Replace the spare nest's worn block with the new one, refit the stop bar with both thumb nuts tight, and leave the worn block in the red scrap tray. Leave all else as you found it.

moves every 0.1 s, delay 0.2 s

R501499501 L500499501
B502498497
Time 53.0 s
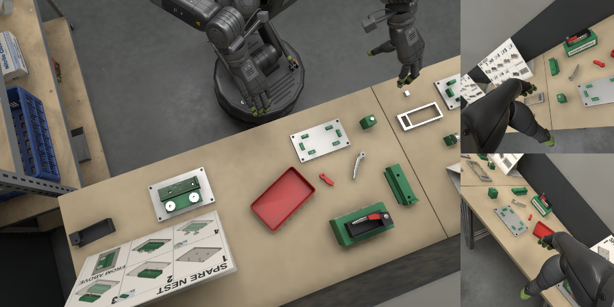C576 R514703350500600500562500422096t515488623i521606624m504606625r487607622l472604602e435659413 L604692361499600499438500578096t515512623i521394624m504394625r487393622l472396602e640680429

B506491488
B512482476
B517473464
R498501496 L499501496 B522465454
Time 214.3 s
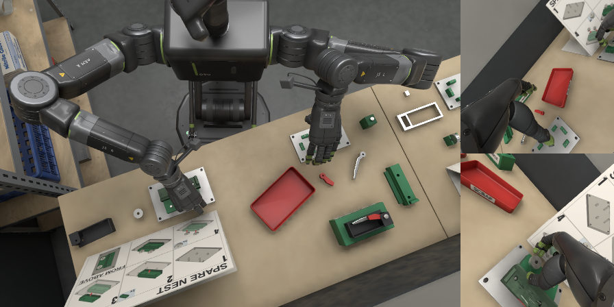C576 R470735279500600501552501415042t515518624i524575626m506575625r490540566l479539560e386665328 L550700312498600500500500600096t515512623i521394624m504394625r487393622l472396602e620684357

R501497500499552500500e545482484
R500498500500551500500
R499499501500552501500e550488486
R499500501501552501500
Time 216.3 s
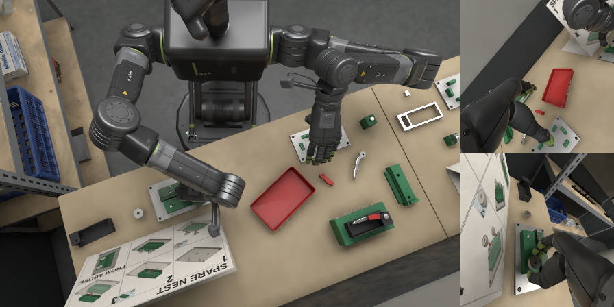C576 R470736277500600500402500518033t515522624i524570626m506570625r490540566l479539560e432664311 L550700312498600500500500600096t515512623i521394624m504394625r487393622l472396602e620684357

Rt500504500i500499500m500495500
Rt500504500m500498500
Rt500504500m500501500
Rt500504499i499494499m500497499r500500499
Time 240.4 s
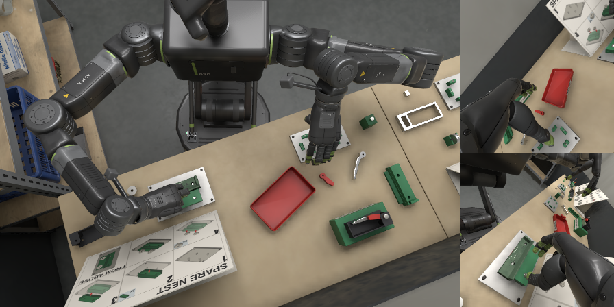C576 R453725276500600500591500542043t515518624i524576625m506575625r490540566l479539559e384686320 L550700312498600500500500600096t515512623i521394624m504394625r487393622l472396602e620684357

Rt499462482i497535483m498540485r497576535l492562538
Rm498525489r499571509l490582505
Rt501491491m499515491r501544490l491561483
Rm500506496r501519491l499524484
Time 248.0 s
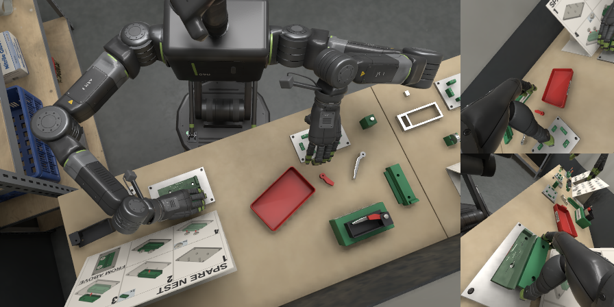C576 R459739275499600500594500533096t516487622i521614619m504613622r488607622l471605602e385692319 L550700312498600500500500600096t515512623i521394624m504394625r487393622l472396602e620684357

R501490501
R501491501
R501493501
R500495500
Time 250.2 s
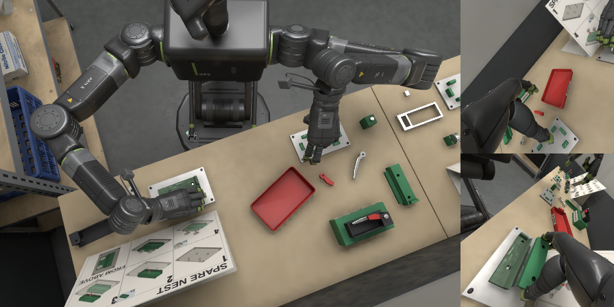C576 R459733275500600500594500533096t515487622i521614619m504613622r488607622l471605602e385690319 L548700312498600500500500600090t515507624i523404625m506400625r490460567l478461560e619683356

R484488496 L460507491499496500500t500489500i500506500m500511500
R480491495 L453509491499495499500t500496500i500504500m500505500
R477494494 L448510490498495500500i500501500m501500500e455472454
R475497494 L448511489498495500500t500490500i499506500m500504500r500499498l501500499e453468463
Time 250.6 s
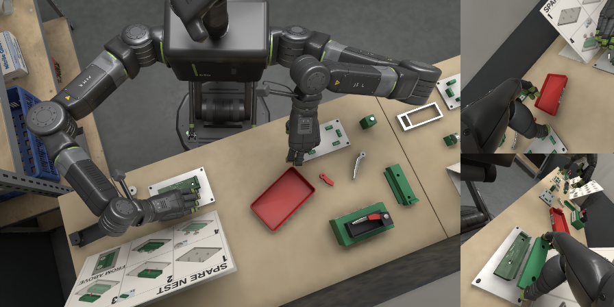C576 R454729274500600500594500533096t515487622i521614620m504613622r488607622l471605602e384688320 L535703309498600498495501600061t515492624i524416625m506415625r490460567l478461559e612678344

R475498495t499524503i498471507m501483503 L449511489498495500500t500499500i500501500m500502500r500500499l501500500
R476499496 L450511489498494500500t500494500i500503500m500505500e446472472
R476498495 L450512488498494500500t500502500i500497500m500499500e444474478
R476499494e495500504 L450513487497495500500m500499500
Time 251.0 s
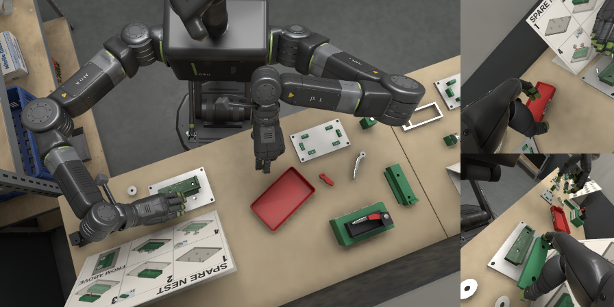C576 R444728271500600500594500533096t515487622i521614620m504613622r488607622l471605602e381688322 L514708304499600497488503599054t515488625i523420625m506417625r490460566l479461559e593666327

R475499494 L451514487498495500500
R476498494 L452514486498495501500
R477499494 L453515485498495500500
R477499494 L453516484498495500500
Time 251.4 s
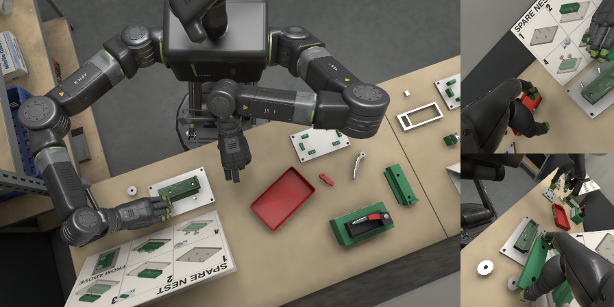C576 R434728268500600500594500533096t515486622i521614620m504613622r488607622l471605602e379688324 L494713298501600494480506598056t515488625i523417625m506417625r490460566l479461559e569658318

R477499494 L453516484498495500500e446507490
R477499495 L453515485498495501500
R477498495 L453515486498495501500
R478498495 L454517487498496500500e449522495
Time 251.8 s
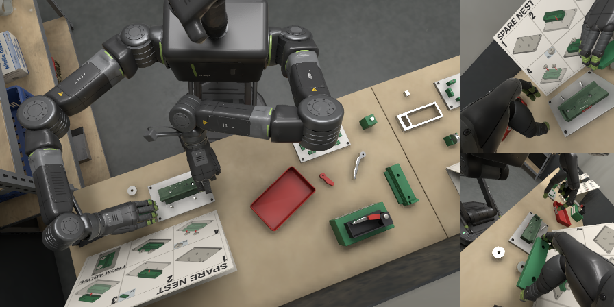C576 R424729265500600500594500533096t515486622i521613620m504613622r488607622l471605602e378689325 L474720291502600492473508596057t515489625i523417625m506417625r490460566l479461559e546661312

R480498495 L465519490498497500500e462527494
R484498496i499470507 L480520494e477528492
R488499497 L493520497499499501500
R492497498 L498516499
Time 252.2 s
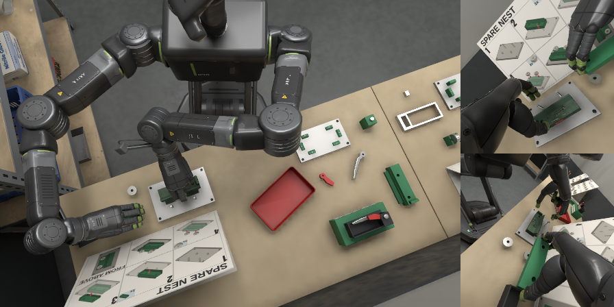C576 R414729263500600501594500533096t515486622i521613620m504613622r488607622l471605602e378690325 L457729286503599490467510594057t515489625i523417625m506417625r490460566l479461559e525671309

L501509501
L501503502
hold
L501499501
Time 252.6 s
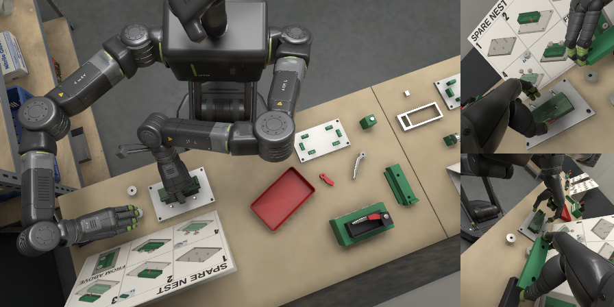C576 R411728262500600500594500533096t515486622i521613620m504613622r488607622l471605602e378690324 L456734285502599489467511594057t515489625i523417625m506417625r490460566l479461559e524674308

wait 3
R502498501 L503499501
hold
hold
R502498501
hold
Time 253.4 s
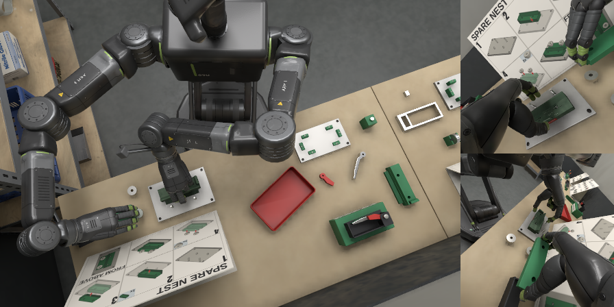C576 R412728262500600500594500533096t515486622i521613620m504613622r488607622l471605602e378690324 L456734285502599489467511594057t515489625i523417625m506417625r490460566l479461559e524675308

hold
L501507501e498514496
L501516502e498522494
L501521502500499500500
Rt500525503i498470507 L501519502e497522495
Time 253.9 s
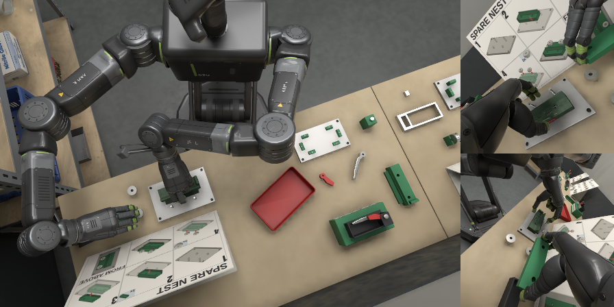C576 R412728262500600500594500533096t515486622i521613620m505613622r488607622l471605602e378690324 L456737285502599490467510594057t515489625i523417625m506417625r490460566l479461559e524679306

Re500499499 L501512502
hold
hold
L501499501
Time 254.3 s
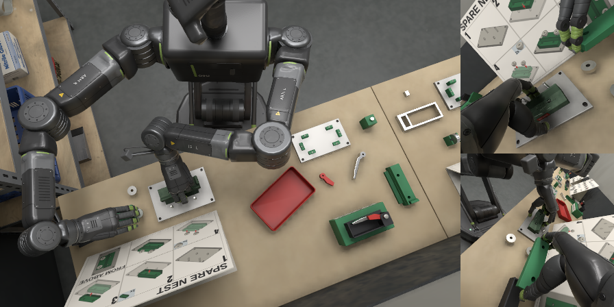C576 R412729262500600501594500533096t516486622i521613620m504612623r488607622l471605602e378690324 L456743286502599490466510594057t515489625i523417625m506417625r490460566l479461559e524685305

hold
Lt500495500i500505500m500505500
L501499501
Li500505500m500505500
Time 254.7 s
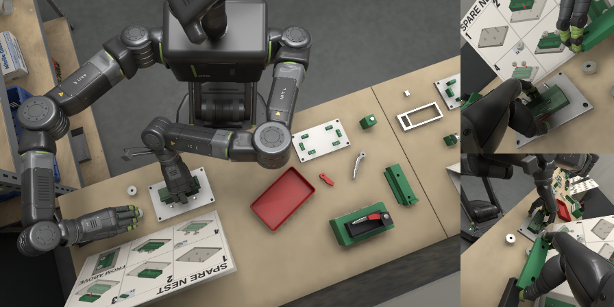C576 R412728262500600500594500533096t516486622i521613620m504612623r488607622l471605602e378689324 L456743286502599489466511594056t515488625i523417625m506417625r490460566l479461559e524685305

Lt500496500i500505500m500505500
Lt500496500i500505500m500505500
Lt500496500i500505500m500505500
Rt498526503i499469507 Lt500495500i500499500m500501500
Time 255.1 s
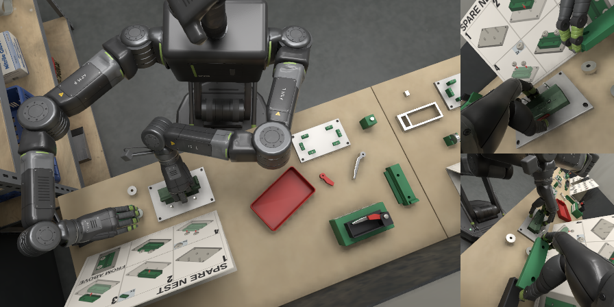C576 R412728262500600500594500533096t516486622i521613620m504612623r488607622l471605602e378689324 L456743286502599490466511594044t515483625i523424625m506424625r490460566l479461559e524685305

Lt500495500i500499500
Lt500495500m500499500
Lt500493498i500505499m500506498
Lt501478493i499514497m499514495r500499498l500500498
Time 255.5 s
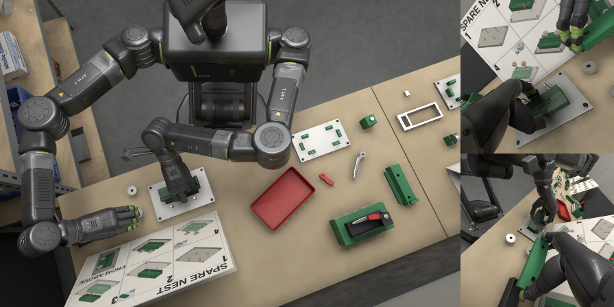C576 R412728262500600500594500533096t516486622i521613620m504612623r488607622l471605602e378689324 L456743286502599490466511594039t515478625i523424626m506425626r490460566l479461559e524685305

R501498501 Lt503464486i498521495m499521493r500500497
Lt504461483i498521494m499522492r500500497l500500497
Lt504461483i498521494r500500497
Lr500500497l501499498
Lr500500497l501499498
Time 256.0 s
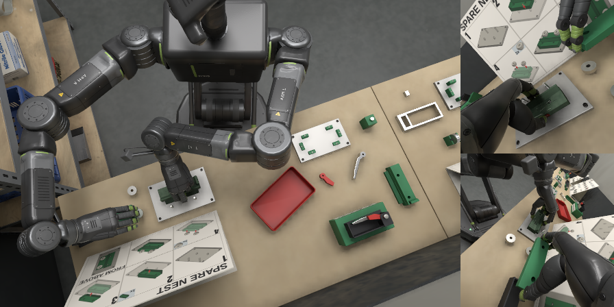C576 R412728262500600500594500533096t516486622i521613620m504612623r488607622l471605602e378689324 L456743286502599490466510594034t515476624i523427625m506427625r490460563l479460556e524685305

Lr500500497l500499498
hold
L502497501r500499497l500500498
Rt497526503i499470507 L502495501
L502493501l500499498
L502491501
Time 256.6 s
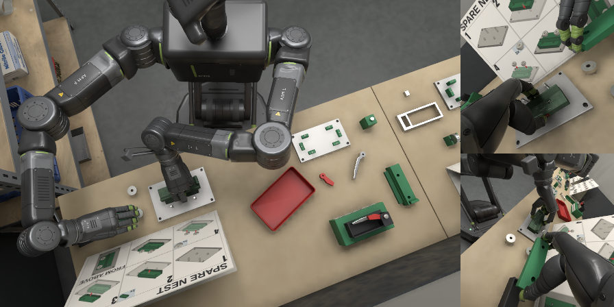C576 R412728262500600500594500533096t516486622i521613620m504612623r488607622l471605602e378689324 L456743286502599490466510594034t515476624i523427625m506427625r490459558l478459553e524685305

L502490501r500499499
L502488501
L501488501
L500488501r499498499
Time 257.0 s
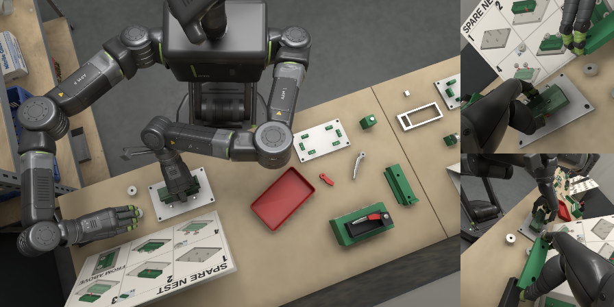C576 R412728262500600500594500533096t515486622i522613620m505612623r488607622l471605602e378689324 L457740286502599490466511593034t515476624i523427625m506427625r490459556l478458551e525683305

L500488501
L501487502
L501488502
L501491501
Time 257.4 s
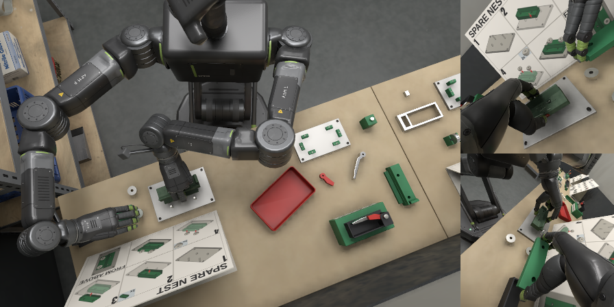C576 R412728262500600500594500533096t515486622i522613620m505612623r488607622l471605602e378689324 L457736286502599490466511594034t515476624i523427625m506427625r490457556l478458551e525682306

L501493501
L501494501
hold
hold
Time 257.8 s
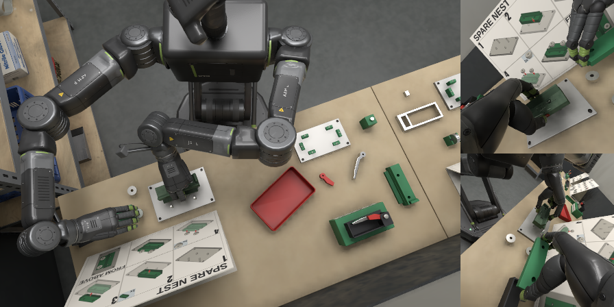C576 R412728262500600500594500533096t515486622i522613620m505612623r488607622l471605602e378689324 L457732286502599490466511594034t515476624i523427625m506427625r490457556l478458551e525680306

hold
L507498503500499500500
L514497504
L523495507500498500500
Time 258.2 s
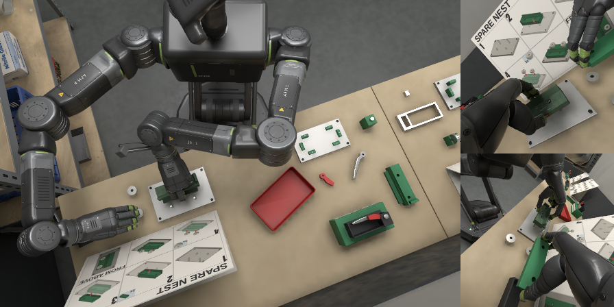C576 R412728262500600500594500533096t515486622i522613620m505612623r488607622l471605602e378689324 L457732286502599490466511593034t515476624i523427625m506427625r490457556l478458551e525680306

L530494508500496500500e521487500
Rt499526503 L537493511500495500500e526470506
L542492513500495500500e530459512
L545491514500494500500e531455517
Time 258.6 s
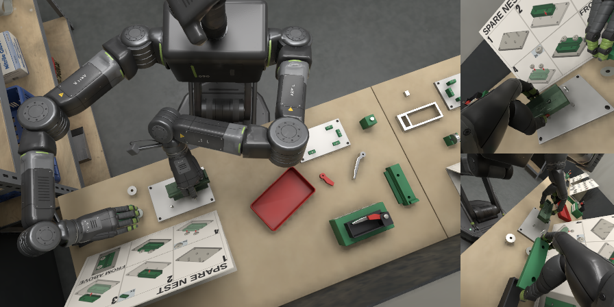C576 R412729262500600501594500533096t515486622i522613620m505612623r488607622l471605602e378689324 L468731289502599490462510592034t515476624i523427625m506427625r490457556l478458551e534674306

L547494512501493500500e532465516
L546493506500493500500
L546495502500493499500
L547499496500493499500e536492510
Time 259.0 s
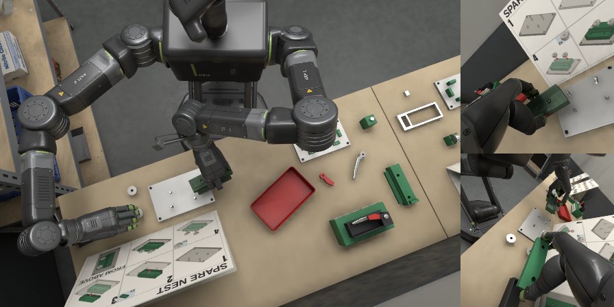C576 R412728262500600500594500533096t515486622i522613620m505612623r488607622l471605602e378689324 L484728293503599490455510589034t515476624i523427625m506427625r490457556l478458551e544662311

L547499491501493500500e536487515
L548498489501492500500
L547496489500492500500
L547500488500492499500e537505511
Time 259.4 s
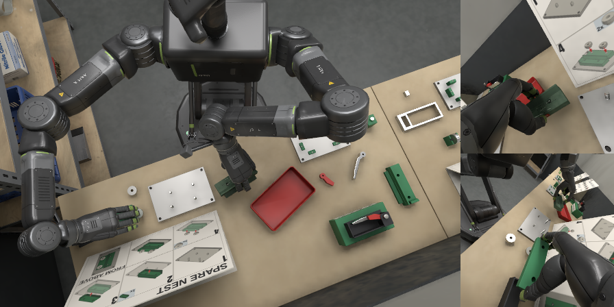C576 R412728262500600501594500533096t515486622i522613620m505612623r488607622l471605602e378689324 L503728290504599491446510584034t515476624i523427625m506427625r490457556l478458551e560657315

L546502488500492499500
L544504485499493500500
Rt500526503 L542507484499494500500
L538512484500495500500
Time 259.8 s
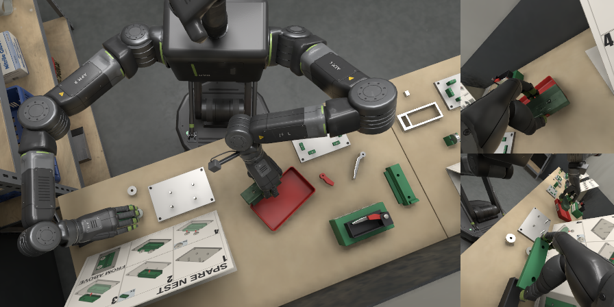C576 R412728262500600501594500533096t515486622i522613620m505612623r488607622l471605602e378689324 L524729284505599491436510576034t515476624i523427625m506427625r490457556l478458551e579660321

L532517485500496499500
L521523491
L510526497
L502523501
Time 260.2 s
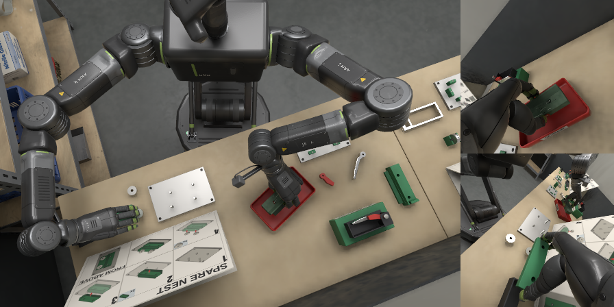C576 R412728262500600500594500533096t516486622i522613620m505612623r488607622l471605602e378689324 L536735278506599492432510573034t515476624i523427625m506427625r490457556l478458551e587665323

L500516501
L500508501
hold
hold
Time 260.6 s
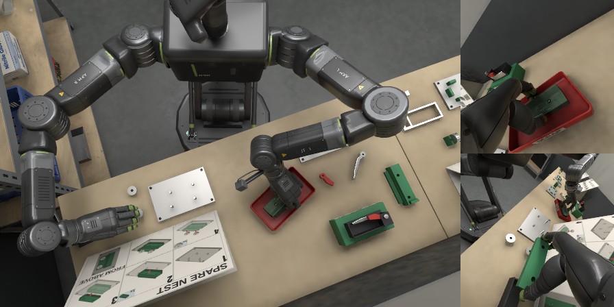C576 R412728262500600500594500533096t516486622i522613620m505612623r488607622l471605602e378689324 L537744278506599491432511573034t515476624i523427625m506427625r490457556l478458551e588671321

hold
hold
hold
L500498501
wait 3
L500500501
L501501501
L501502502
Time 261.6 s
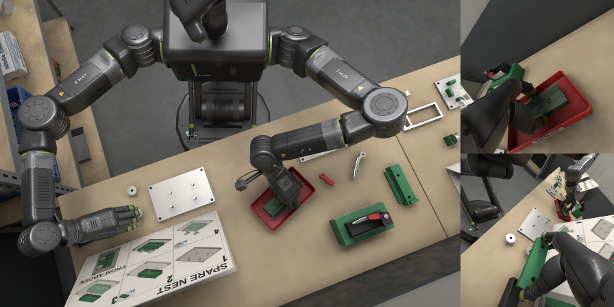C576 R412728262500600500594500533096t516486622i522613620m505612623r488607622l471605602e378689324 L537744278506599491432511573034t515476624i523427625m506427625r490457556l478458551e588670321

L501502502
hold
hold
L501502502t501480494i499511498m500511497
Lt500500501i500501500m500501500
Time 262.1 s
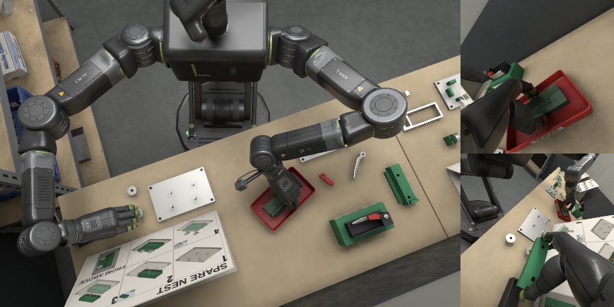C576 R412728262500600500594500533096t516486622i522613620m505612623r488607622l471605602e378689324 L537745278506599491432511573034t516475624i523427625m506427625r490457556l478458551e588671321

Lt500501500i500499500m500499500
Lt500501500i500499500m500499500
Lt500501499i500498500m500498500
Lt500502500i500498500m500497500
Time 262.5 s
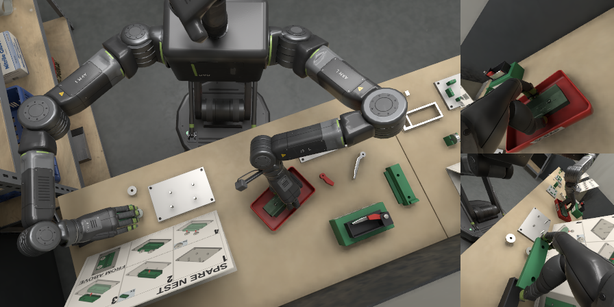C576 R412728262500600500594500533096t516486622i522613620m505612623r488607622l471605602e378689324 L537745278506599491432511573037t515478625i524425625m506426625r490457556l478458551e588671321

Lt500509500i500493500m500493500r500502504l501502502
Lt500507500i500492500m500492500l500501503
Lt500504500i500492500r500502507l501502506
Lt500502500i500499500
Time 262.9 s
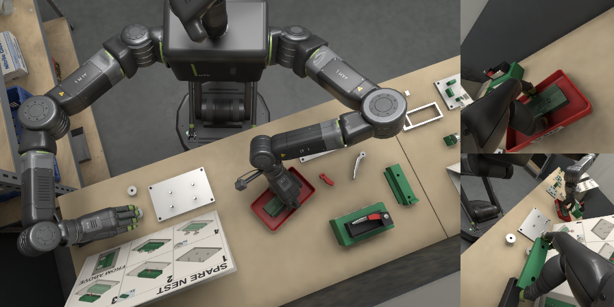C576 R412728262500600500594500533096t516486622i522613620m505612623r488607622l471605602e378689324 L537745278506599491432511573044t515481624i524422625m506422625r490457557l478459552e588671320

Li500503500m500501500r500501506l501501505
Li500505500m500504500
Lt500496500i500502500m500502500r500500502
Lt500485498i499506500m500506499r500499498l500500498
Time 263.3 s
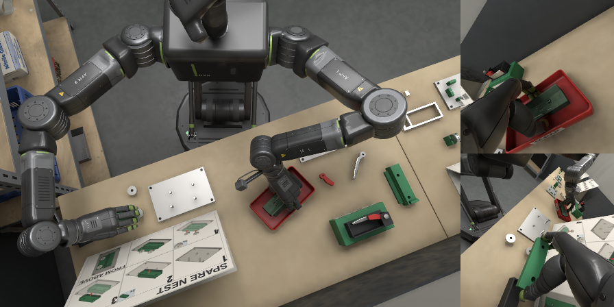C576 R412728262500600500594500533096t516486622i522613620m505612623r488607622l471605602e378689324 L537745278506599491432511573052t515484624i524417625m506417625r490460564l479461558e588671320

Lt499502500i500502500m500502500r501500500l499500500
Lr500500501l500500501
Lt499507501m500502501
L500496501t500506500
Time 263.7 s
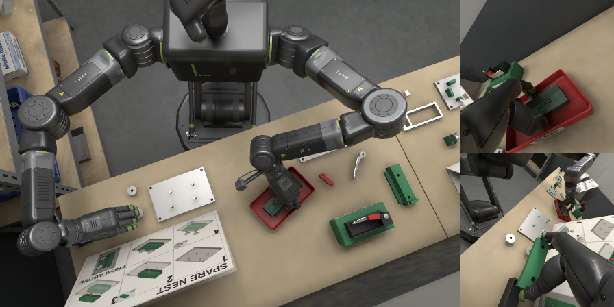C576 R412728262500600500594500533096t516486622i522613620m505612623r488607622l471605602e378689324 L537745278506599491432511573045t515481624i523422625m506420625r490460565l478461559e588671320

L500490501t500505500m500502500
L500480501t500503500
L500471501t500499500m500500499
L502465502500501501500m500499500
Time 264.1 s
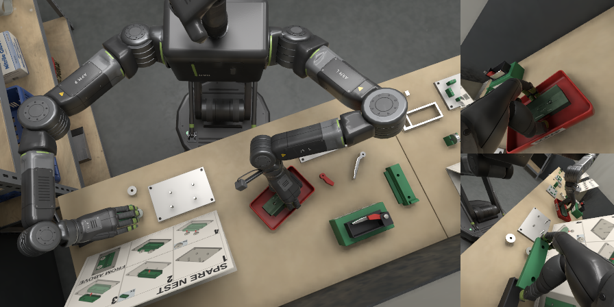C576 R412728262500600501594500533096t516486622i522613620m505612623r488607622l471605602e378689324 L537744278506599492432511573050t515487624i524422625m506422626r490460566l479461560e588671321

L504461502500502501500t500498500e508483516
L509463504500505500500
L515470506500509500500t500499500
L522481509500513500500
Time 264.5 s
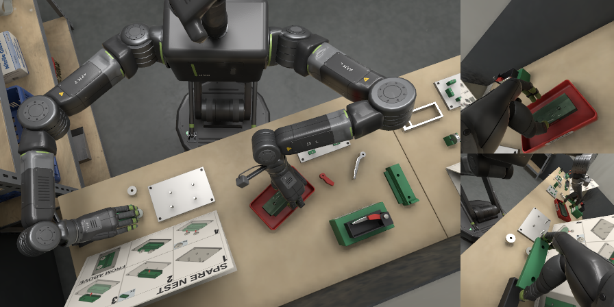C576 R412728262500600500594500533096t516486622i522613620m505612623r488607622l471605602e378689324 L538731279505599491433510574050t515486624i524422625m506421625r490460566l479461560e590665326

L528488509500516500500
L531492510500518500500
L531493509500519500500
L530493509499519500500
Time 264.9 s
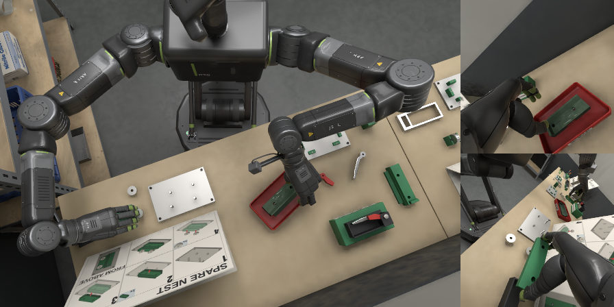C576 R412728262500600500594500533096t516486622i522613620m505612623r488607622l471605602e378689324 L545722281504599491446510584049t515486624i524422625m506421625r490460566l479461560e602666337

L530494510499519500500
L530494510500519500500
L530493510500519500500
L529493510500518500500
